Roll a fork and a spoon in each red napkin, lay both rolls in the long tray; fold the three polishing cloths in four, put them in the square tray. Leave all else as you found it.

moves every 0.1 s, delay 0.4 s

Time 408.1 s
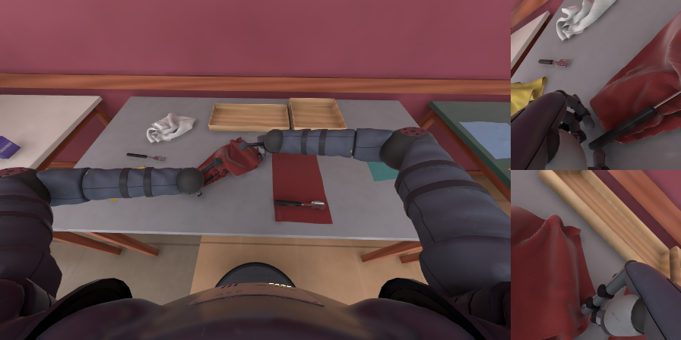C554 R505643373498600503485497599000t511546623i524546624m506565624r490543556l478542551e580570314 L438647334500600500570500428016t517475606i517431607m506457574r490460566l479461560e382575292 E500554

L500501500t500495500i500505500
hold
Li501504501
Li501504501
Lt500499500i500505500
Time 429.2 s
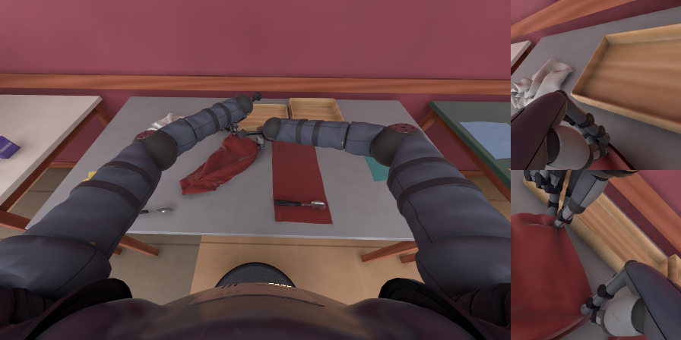C554 R504640384498600503485497599000t511546623i524546624m506565624r490543556l478542551e574569316 L472634401504600505575500434000t515462625i524453625m506449626r490457556l478458551e440575318 E500554

R490466488503495502500 L484472479507513497500e447491487
R491467489503495501500 L485472479507513498500e451489484
R491467489503495501500 L484473479507513498500e454490481
R490467488503494502500 L484473480507513498500
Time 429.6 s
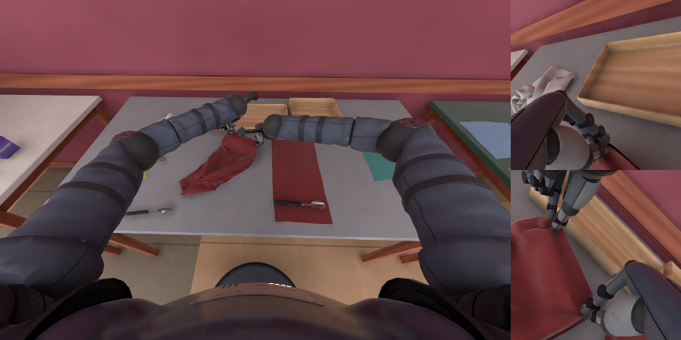C554 R502633381497600506481494598000t510546623i524546624m506565624r490543556l478542551e577565316 L468628397507599511568503427000t515462625i524453625m506449626r490457556l478458551e425574316 E500554

R491467489503495502500 L484472481507512498500
R492465491504496502500e505483499 L486471482507511498500
R493465493506497501500e505483499 L490469485508509498500
R495465495508498500500e502482499 L493466488509507499500
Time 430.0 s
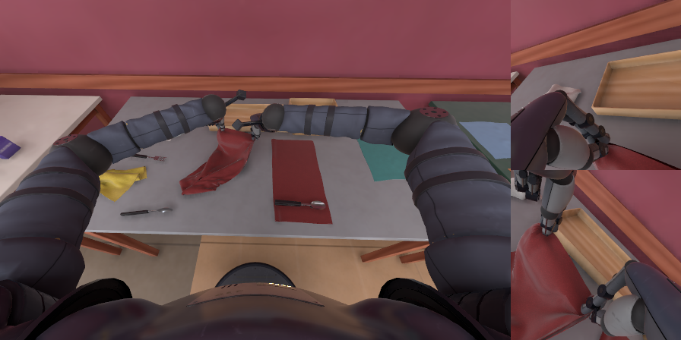C554 R497618377494599511474488596000t510546623i524546624m506565624r490543556l478542551e580559316 L462616389513597520553511416000t515462625i524453625m506449626r490457556l478458551e403571309 E500554

R497465497508498500500 L494465490509505500500
R497464498508498501500 L494465491509505500500e483488486
R497463498508499501500 L494465491509505500500e483487485
R497464497509499500500 L494466489509505499500e485489485
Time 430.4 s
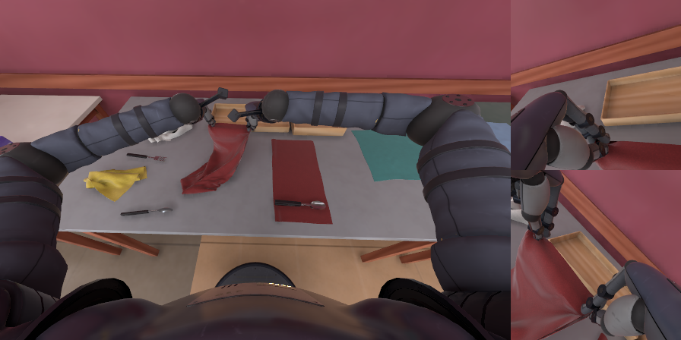C554 R494603373491598518468480593000t510546623i524546624m506565624r490543556l478542551e583552315 L456603381520594529539520410000t515462625i524453625m506449626r490457556l478458551e388567300 E500554

R496465497509499500500 L494466490509504499500
R497465497509499500500 L494465491509504500500
R498465497509499500500 L494466491509505500500
R498464497509499500500 L495465490510504500500
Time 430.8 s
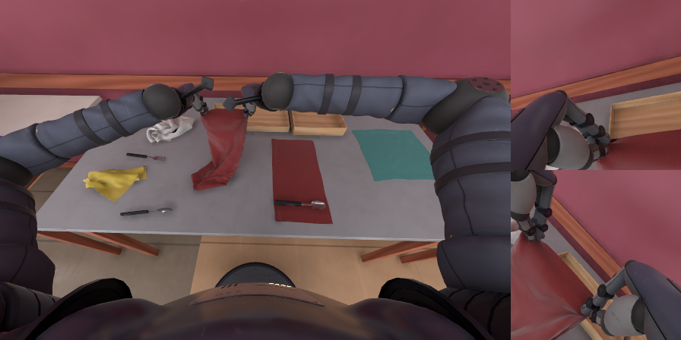C554 R492587372489595530467468589000t510546623i524546624m506565624r490543556l478542551e584544314 L453587377523588541531533411000t515462625i524453625m506449626r490457556l478458551e380562294 E500554

R499464495509499500500e502483496 L497465491510502500500
R501464493509500500500e503482495 L499465492509501499500
R502465492509500500500e503485495 L500465492509501499500
R502466493509500500500e502486495 L500465493510500500500
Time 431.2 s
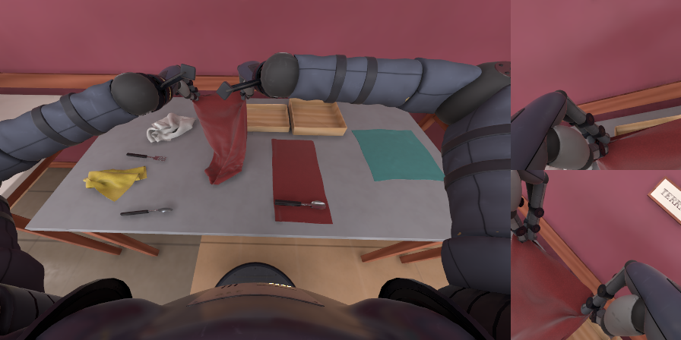C554 R491570371489590543465456583000t510547623i524546624m506565624r490543556l478542551e585538313 L451571373527582551525545414000t515462625i524453625m506449626r490457556l478458551e375558288 E500554

R502466493509500500500e503485494 L500465493510500500500
R502466493509500500500 L500466493509500500500
R501474494507500500500 L499475494507500500500
R501483496505500499500 L499483496505500500500e499495499
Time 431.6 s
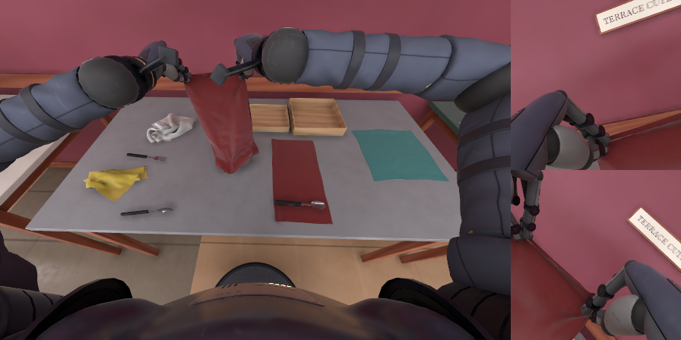C554 R491554369488583555464445576000t511547623i525546624m506565624r490543556l478542551e586531312 L450555370529573562524557421000t515462625i524453625m506449626r490457556l478458551e372555284 E500554

R501492499 L500492499e500495498
hold
hold
R500499500
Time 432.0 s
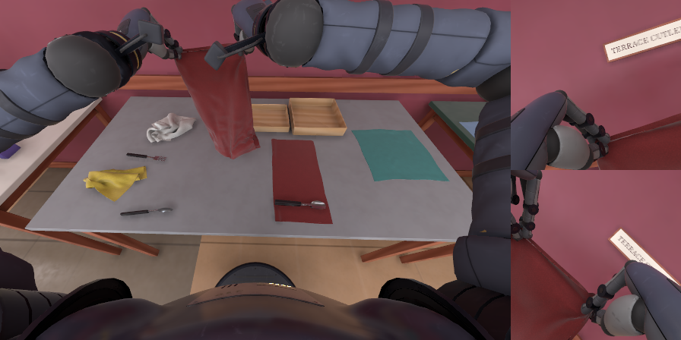C554 R491540366488575565464436568000t511547623i525546624m506565624r490543556l478542551e586526309 L450541367529564571524567430000t515462625i524453625m506449626r490457556l478458551e372552284 E500554

hold
hold
hold
hold
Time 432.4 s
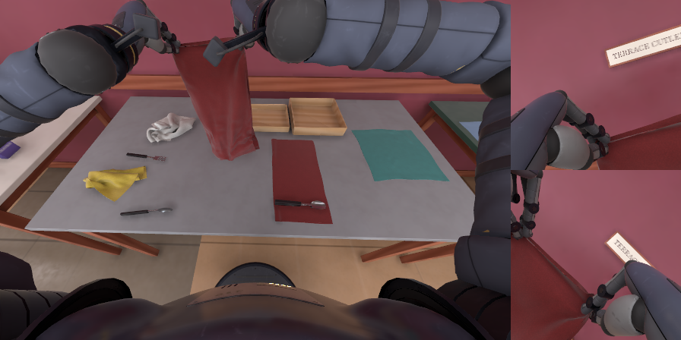C554 R491538366489574567464435567000t511547623i525546624m506565624r490543556l478542551e587525309 L450538367529563572524569431000t515462625i524453625m506449626r490457556l478458551e371551284 E500554

hold
hold
hold
hold
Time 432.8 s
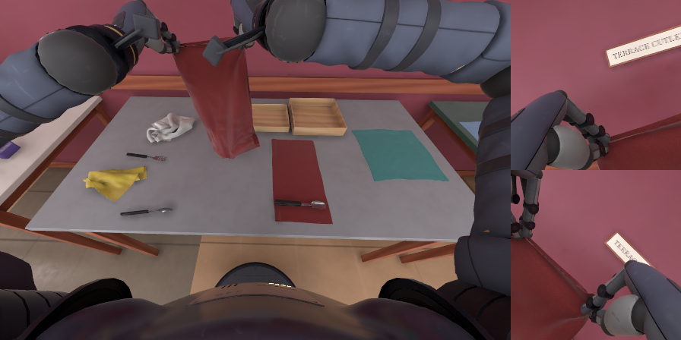C554 R491538366489574567464435567000t511547623i525546624m506565624r490543556l478542551e586525309 L450538367529563572524569431000t515462625i524453625m506449626r490457556l478458551e371551284 E500554

hold
hold
hold
hold
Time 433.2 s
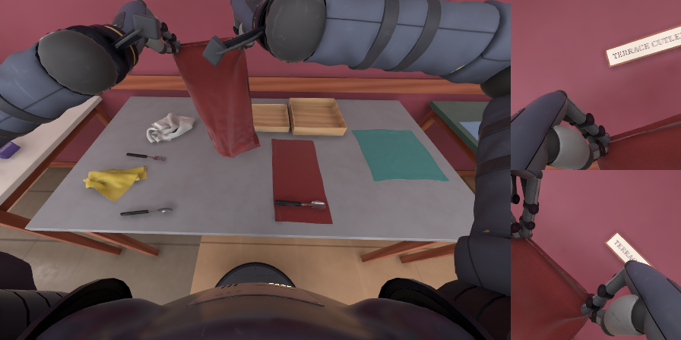C554 R491538366489574567464435567000t511547623i525546624m506565624r490543556l478542551e586525309 L450538367529563572524568431000t515462625i524453625m506449626r490457556l478458551e371551284 E500554

hold
hold
hold
hold
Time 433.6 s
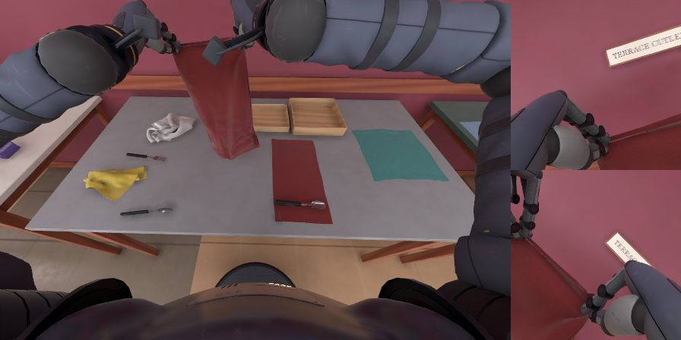C554 R491538366489574567464435567000t511547623i525546624m506565624r490543556l478542551e586525309 L450538367529563572524568431000t515462625i524453625m506449626r490457556l478458551e371551284 E500554

hold
hold
hold
hold
hold
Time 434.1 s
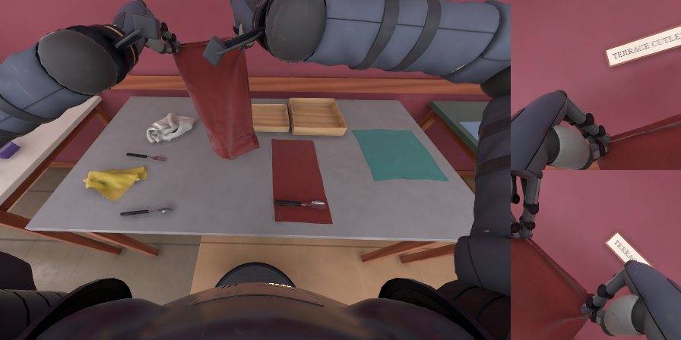C554 R491538366489574567464435567000t511547623i525546624m506565624r490543556l478542551e586525309 L450538367529563572524568431000t515462625i524453625m506449626r490457556l478458551e371551284 E500554

hold
hold
hold
hold
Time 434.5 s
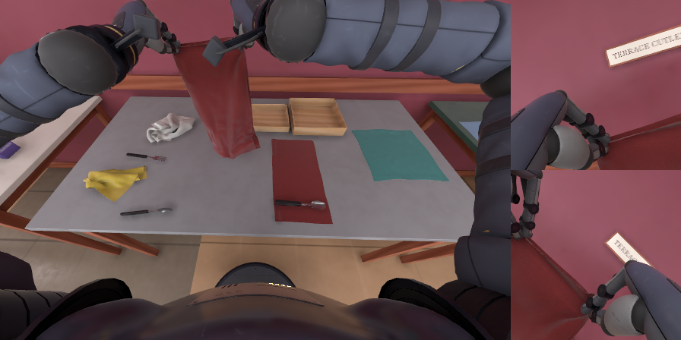C554 R491538366489574567464435567000t511547623i525546624m506565624r490543556l478542551e586525309 L450538367529563572524568431000t515462625i524453625m506449626r490457556l478458551e371551284 E500554

hold
hold
hold
hold
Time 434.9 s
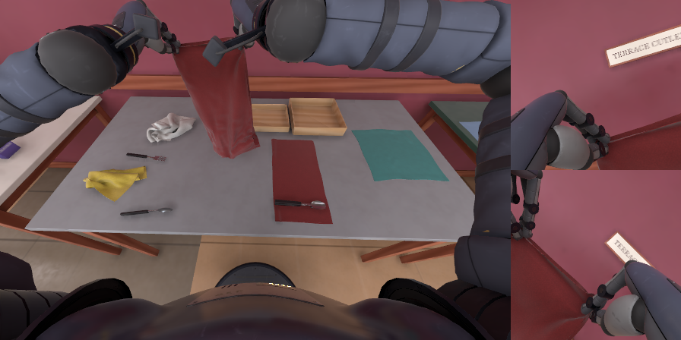C554 R491538366489574567464435567000t511547623i525546624m506565624r490543556l478542551e586525309 L450538367529563572524568431000t515462625i524453625m506449626r490457556l478458551e371551284 E500554

hold
hold
B494500500
B481500500
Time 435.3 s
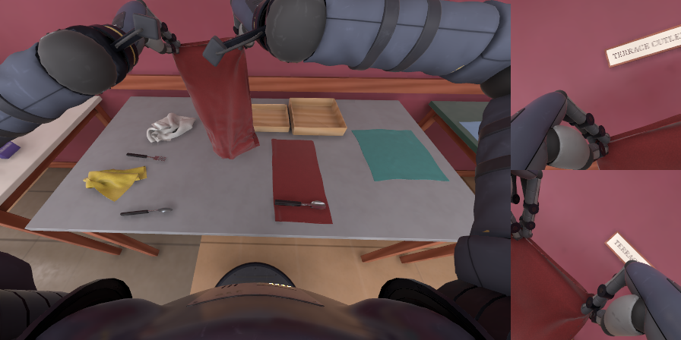C554 R491538366489574567464435567000t511547623i525546624m506565624r490543556l478542551e586525309 L450538367529563572524568431000t515462625i524453625m506449626r490457556l478458551e371551284 E500554

B469500500
B465500500
B471500500
B485500500
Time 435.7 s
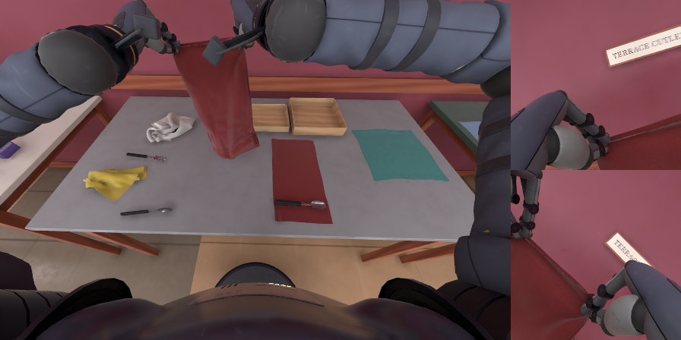C554 R491538366489574566464435567000t511547623i525546624m506565624r490543556l478542551e586525308 L450539367529563572524568431000t515462625i524453625m506449626r490457556l478458551e371551283 E500554

hold
hold
hold
hold
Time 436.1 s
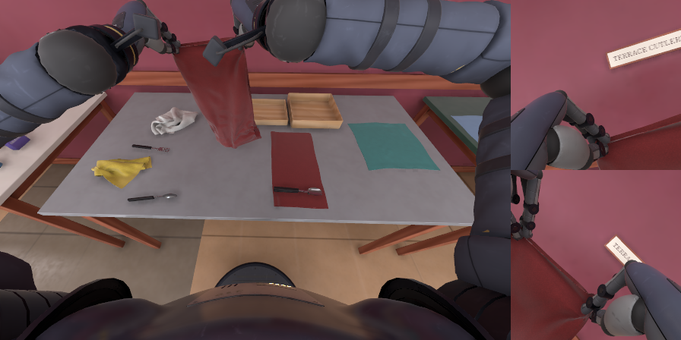C554 R491537366489573567464434566000t511547623i525546624m506565624r490543556l478542551e586525311 L450538367529562573524569432000t515462625i524453625m506449626r490457556l478458551e371551286 E500554

hold
hold
hold
hold
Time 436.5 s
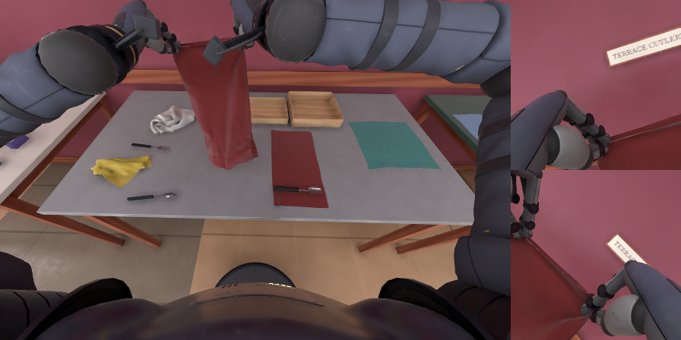C554 R491539366489574566464435567000t511547623i525546624m506565624r490543556l478542551e586525307 L450539367529563572524568431000t515462625i524453625m506449626r490457556l478458551e372551282 E500554

hold
R500499506 L500499507
R500500517501500500500 L500500517501500500500
R501503528501500500500 L501503528501500500500
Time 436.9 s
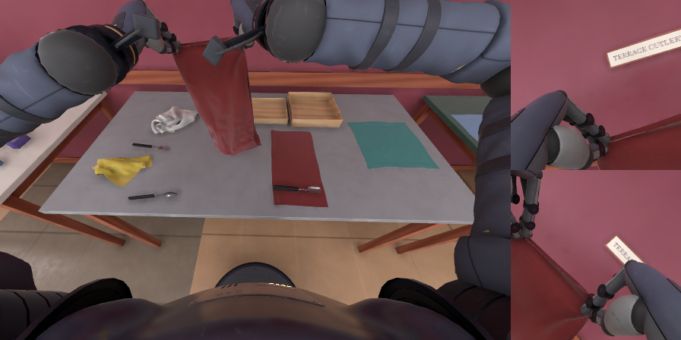C554 R491538366489574567464435567000t511547623i525546624m506565624r490543556l478542551e586525309 L450538367529563572524568431000t515462625i524453625m506449626r490457556l478458551e371551284 E500554

R501504534501500500500 L500503534501500500500
R501502535502500500500e494505504 L500502534502500500500
R501502533502500500500e493504504 L500501533e511502514
R501501533502500500500e492506505 L500501532502500500500e512501514
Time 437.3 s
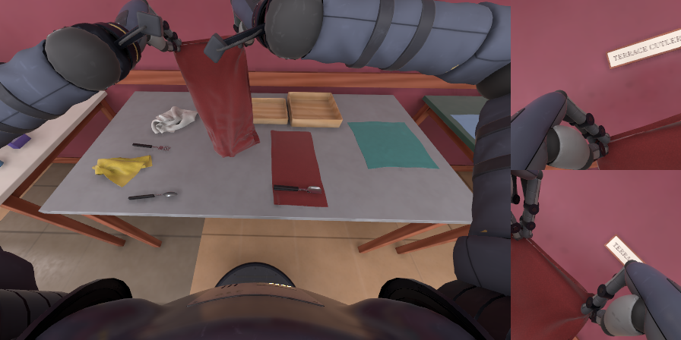C554 R491538370489573567464434566000t511547623i525546624m506565624r490543556l478542551e586526310 L450538371529562573524569432000t515462625i524453625m506449626r490457556l478458551e373551286 E500554

R501502534502500501500e490507506 L500501533503500500500e512502514
R501503535502500500500e489507506 L500502535
R501503535502500500500e488507506 L500502535502500500500
R501502534503500500500e486505506 L500502533
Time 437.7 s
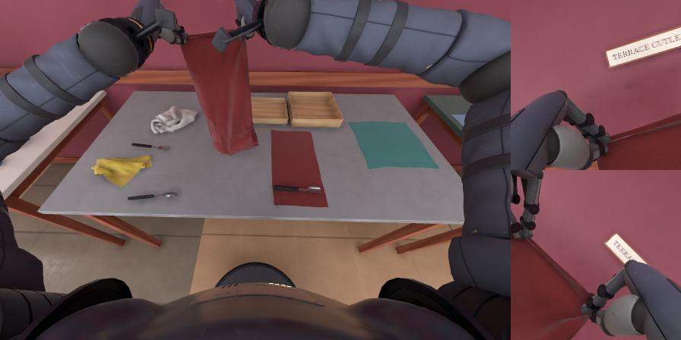C554 R491539385489572568464433565000t511547623i525546624m506565624r490543556l478542551e583528312 L450539386529561574524570433000t515462625i524453625m506449626r490457556l478458551e377553292 E500554

R501502533 L500502533502500499500
R500503533502500501500 L500502533
R501507533 L500506532502499500500
R501516526 L500515525500499500500
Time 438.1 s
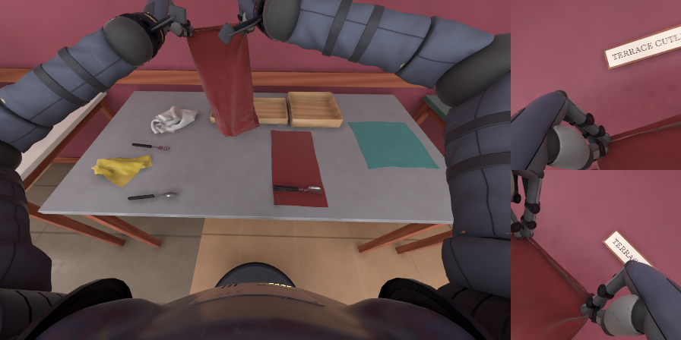C554 R492540400489571570464432563000t511547623i525546624m506565624r490543556l478542551e578531314 L451540401529559575523572435000t515462625i524453625m506449626r490457556l478458551e384553298 E500554

R501525516499500500500 L500524515
R500528502497500500500e500511502 L499528502497500500500e499509499
R500527489496500500500 L499527490496500500500e492507493
R500524479495501500500 L499523479495500500500
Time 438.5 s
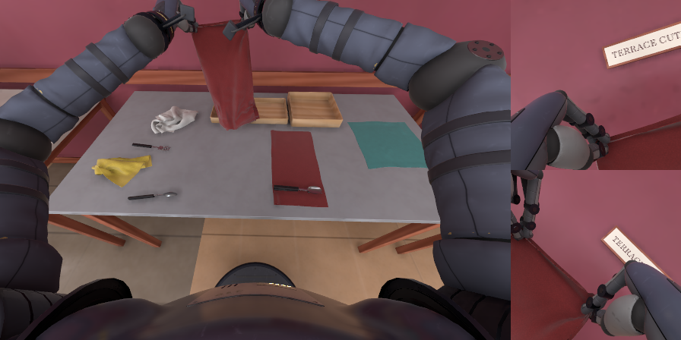C554 R492542415489569572464430562000t511547623i525546624m506565624r490543556l478542551e571534317 L451542416529558576524573436000t515462625i524453625m506449626r490457556l478458551e392555305 E500554

R500520474494501500500 L499520473494500500500
R500518472494500500500 L499518472494500501500
R500519472494500500500 L500518472494500501500
R500520473493500500500 L500519473493500500500
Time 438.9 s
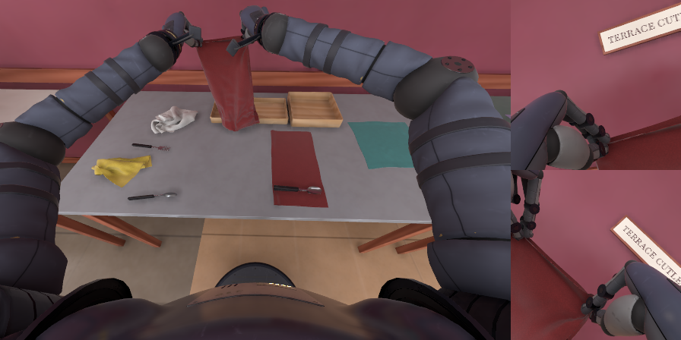C554 R492554417489572569464433565000t511547623i525546624m506565624r490543556l478542551e570540318 L451554418529561574524570433000t515462625i524453625m506449626r490457556l478458551e392559305 E500554

R500519474493500500500e510500497 L499519473493500500500e486499487
R499519473493500500500e509500497 L499519472493500500500
R499519473493500500500e509502497 L499518472493500500500
R499519473493500500500 L499519473493500501500
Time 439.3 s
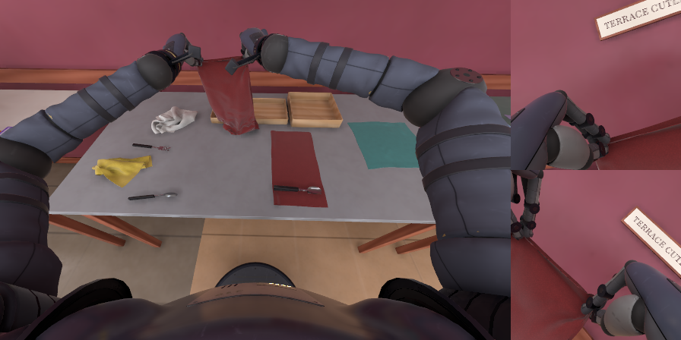C554 R491563405489577562465438570000t511547623i525546624m506565624r490543556l478542551e576543317 L450564406528567568524564427000t515462625i524453625m506449626r490457556l478458551e386562299 E500554

R500519473493500500500 L499520473493500501500
R500519473493500500500 L499519473493500500500
R500520474493500500500 L500520474493501500500
R500521475493500500500e503505499 L500521475493501500500
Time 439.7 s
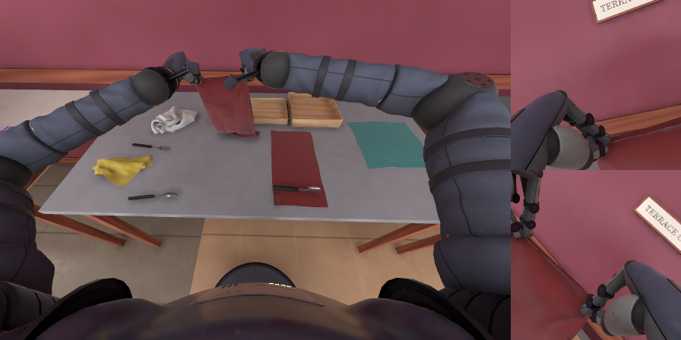C554 R491572392489583554465446576000t511547623i525546624m506565624r490543556l478542551e580544316 L450572393528574561524556421000t515462625i524453625m506449626r490457556l478458551e380562293 E500554

R499523476493500500500e503503499 L499522476492500500500
R499523477492499500500e503505499 L499523476492500501500
R500524477492500500500 L499523477493500501500
R500523477492500500500 L500524477493500500500e494500491
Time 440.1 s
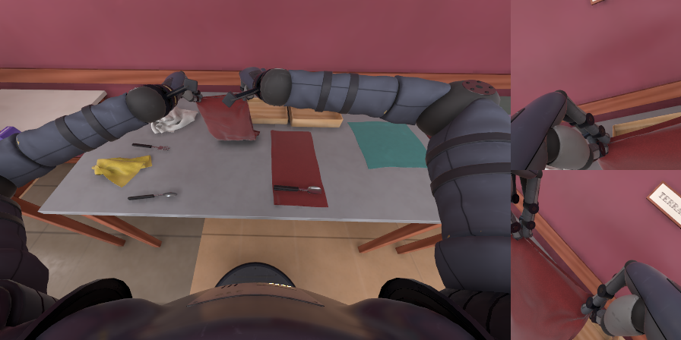C554 R491581380488588545465454581000t511547623i525546624m506565624r490543556l478542551e583547315 L450581381528580553524548416000t515462625i524453625m506449626r490457556l478458551e376564288 E500554

R500523477492500500500 L499524477492500500500
R500523476493500500500 L500522477492500500500
R500524476493500500500 L500523477492500500500
R500524477492500500500 L499524477492500501500
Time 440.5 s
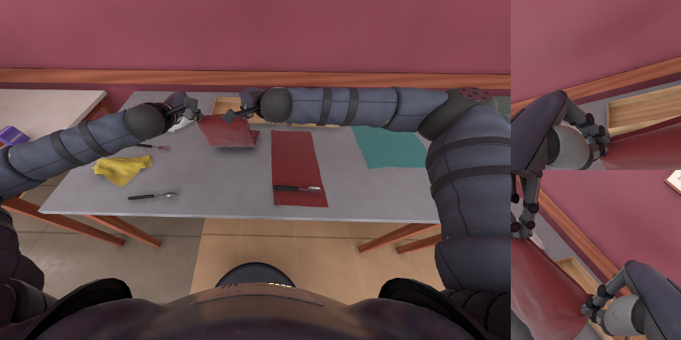C554 R490591369488593535465463586000t511547623i525546624m506565624r490543556l478542551e585550315 L449591370528585544523539411000t515462625i524453625m506449626r490457556l478458551e373565284 E500554

R499523478492500499500e500508500 L499523477493500501500
R500518483495500500500e498504500 L499517482495500500500
R500511489497500500500e499503500 L499511489496500500500
R500505495498500500500e499502500 L500505495
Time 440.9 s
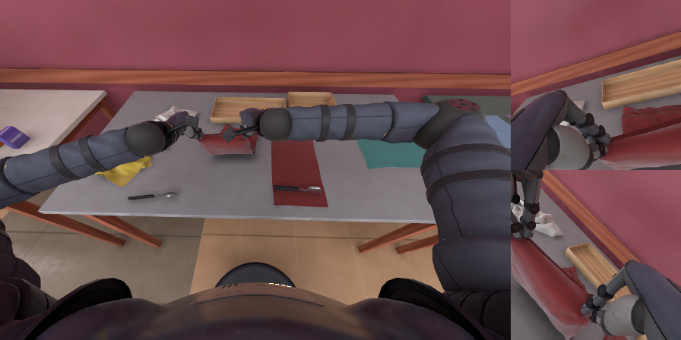C554 R490602358487596525465472590000t511547623i525546624m506565624r490543556l478542551e586555314 L449602359528590534524528407000t515462625i524453625m506449626r490457556l478458551e371566280 E500554

Re499501500
L500500500
hold
hold
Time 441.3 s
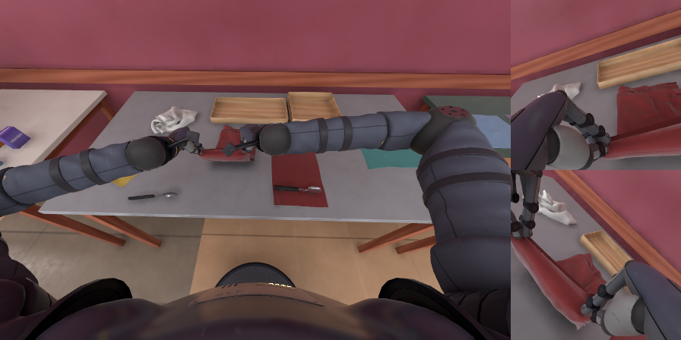C554 R490610350488598516466480592000t511547623i525546624m506565624r490543556l478542551e585558314 L449610351527592526524520405000t515462625i524453625m506449626r490457556l478458551e369567277 E500554

hold
L500499500
hold
L500499499
hold
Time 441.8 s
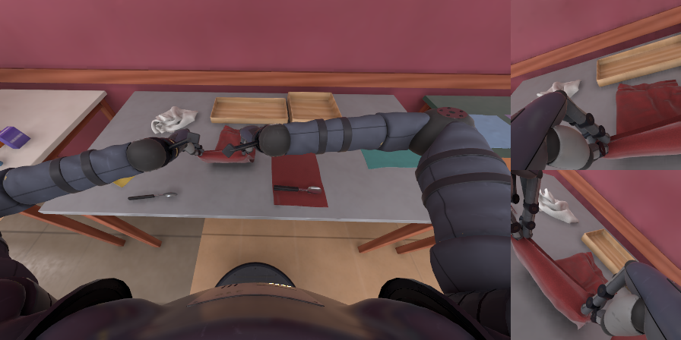C554 R490611350488598516465481592000t511547623i525546624m506565624r490543556l478542551e585558314 L449611351527593526524520405000t515462625i524453625m506449626r490457556l478458551e369567277 E500554

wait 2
R500505495502500500500 L500505495502500500500
R500511489504500500500 L500511489504500500500
R500516483505500500500 L499516484505500500500
R500518481506500499500 L499518482506500500500
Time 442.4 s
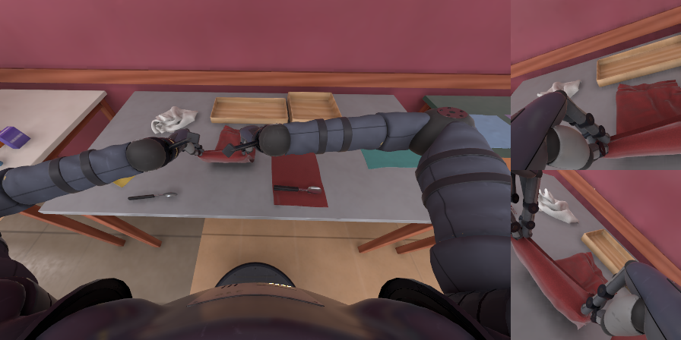C554 R490611350488598516465481592000t511547623i525546624m506565624r490543556l478542551e585558314 L449611351527593526524520405000t515462625i524453625m506449626r490457556l478458551e369567277 E500554

R500520480507500499500 L499520481507500500500
R500520481507500500500 L499520480507500500500
R500521480507500500500e495519498 L499520480507500500500
R500521480507500500500 L500520481507500500500
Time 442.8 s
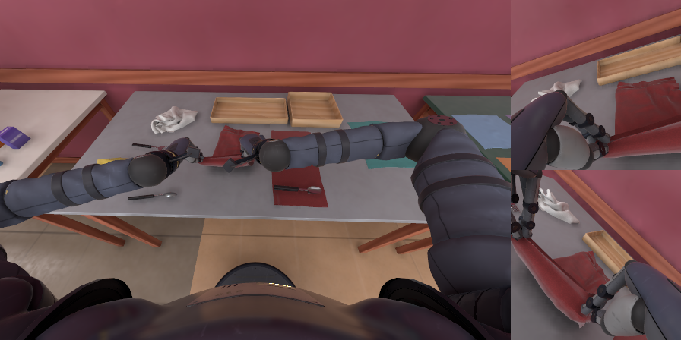C554 R490616345488597522465475590000t511547623i525546624m506565624r490543556l478542551e585562314 L449616346527591532524525406000t515462625i524453625m506449626r490457556l478458551e368570274 E500554

R499520481506500500500 L500521481507500500500e499510490
R500521482506500499500 L499521482506500499500e500508491
R500521482506500499500 L499521483506500500500
R500521482506500500500 L500522482506500500500
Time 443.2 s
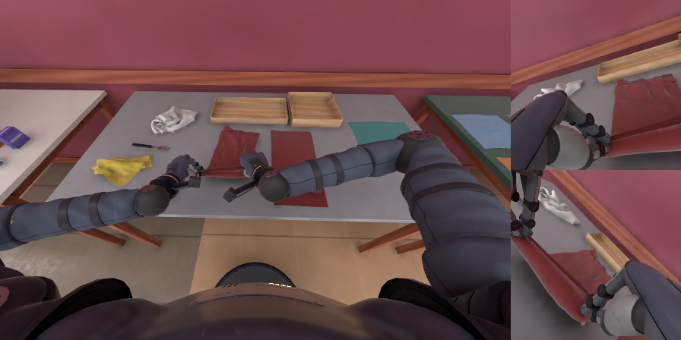C554 R490625336488594532465466587000t511547623i525546624m506565624r490543556l478542551e583571313 L448624337527587541524536410000t515462625i524453625m506449626r490457556l478458551e367574267 E500554

R500521482505500500500 L500521481505500500500
R499519481504500500500e492517495 L499518482504500500500
R500513485 L500512485
R500507490 L500508489
